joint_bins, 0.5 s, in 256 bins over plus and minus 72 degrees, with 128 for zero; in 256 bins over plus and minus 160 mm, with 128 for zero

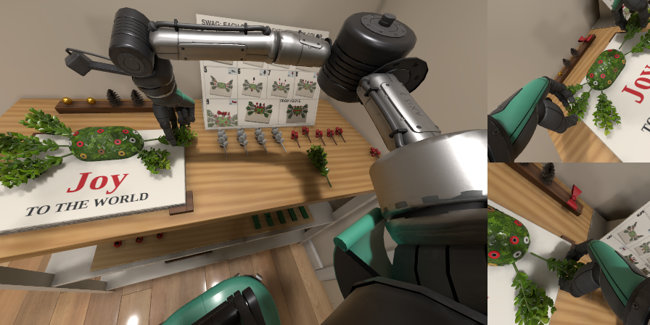R joints 120 31 -100 100 79 -93 95, 542 -81 857, -26 3 -96, 85 -46 -25, 34, tips 16 24 124, 24 71 125, 6 75 126, -10 43 56, -22 42 51. L joints 113 68 -87 101 100 -57 -8, 594 234 922, 7 -5 -100, -76 65 -9, 22, tips 15 -28 124, 24 -65 126, 6 -65 125, -10 -40 66, -22 -39 60. Torso joints 132. Base. Head -30 36. Camera 195 -44 1160, 51 -40 -76, -48 -87 14

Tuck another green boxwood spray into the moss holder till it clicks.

127 127 128 127 128 128 129 45 128 129 128 128 127 128 128 127 128 128 128 128 128 128 128 128 128 128 128 128 128 128 60 128 128 128 128 128 128 128 128 128 128 128 128 128 128 128 128 128 128 128 128 128
